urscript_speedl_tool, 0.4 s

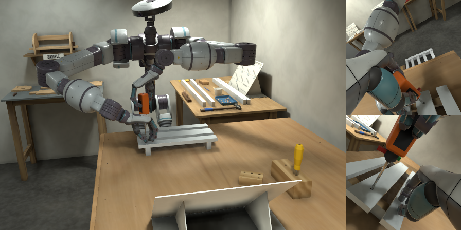R -141 618 1519, 27 96 10, 89 -29 34, 8, tips 21 44 153, 30 72 155, 6 72 155. L -163 460 1605, 1 100 3, 94 -2 35, 32, tips 35 -31 153, 28 -87 155, 5 -79 152. Base. Camera 1496, -1 31 95, 100 3 0

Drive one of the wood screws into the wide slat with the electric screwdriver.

speedl(in_tool([0.000, 0.000, 0.000, 0.00, 0.00, 0.00]), a=5) # right
rq_move(220) # right
set_thumb([0.000, 0.000, 0.000]) # right
set_index([0.000, 0.000, 0.000]) # right
set_middle([0.000, 0.000, 0.000]) # right
speedl(in_tool([0.000, 0.000, 0.000, 0.00, 0.00, 0.00]), a=5) # left
rq_move(218) # left
set_thumb([-0.003, 0.000, 0.000]) # left
set_index([0.000, 0.000, 0.000]) # left
set_middle([0.000, 0.000, 0.000]) # left
set_base([0.000, 0.000, 0.000])
